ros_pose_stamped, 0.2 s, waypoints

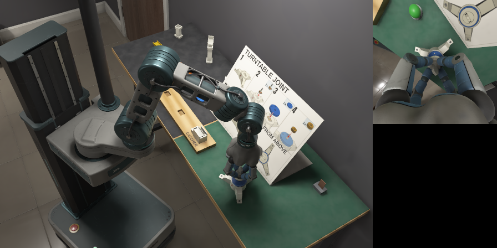R 529 228 907, 0 0 -100, 95 -31 0, 22, tips 0 -20 157, 20 0 157, 0 21 157, -20 0 157. Base. Camera 853 -416 1959, -43 49 -76, 75 66 0
pose: {position: {x: 0.5291, y: 0.2277, z: 0.9072}, orientation: {x: 0.810, y: 0.586, z: -0.003, w: 0.000}}
gripper: {position: 0.0217}
thumb: {thumb_x: 0.0000, thumb_y: -0.0199, thumb_z: 0.1570}
index: {index_x: 0.0201, index_y: 0.0000, index_z: 0.1568}
middle: {middle_x: 0.0000, middle_y: 0.0208, middle_z: 0.1567}
ring: {ring_x: -0.0205, ring_y: 0.0000, ring_z: 0.1568}
base: {forward: 0.0000, left: 0.0000, turn_left: 0.000}

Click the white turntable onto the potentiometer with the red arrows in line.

pose: {position: {x: 0.5284, y: 0.2286, z: 0.9040}, orientation: {x: 0.808, y: 0.590, z: -0.003, w: 0.000}}
gripper: {position: 0.0068}
thumb: {thumb_x: 0.0000, thumb_y: -0.0134, thumb_z: 0.1540}
index: {index_x: 0.0094, index_y: 0.0000, index_z: 0.1516}
middle: {middle_x: 0.0000, middle_y: 0.0102, middle_z: 0.1515}
ring: {ring_x: -0.0099, ring_y: 0.0000, ring_z: 0.1516}
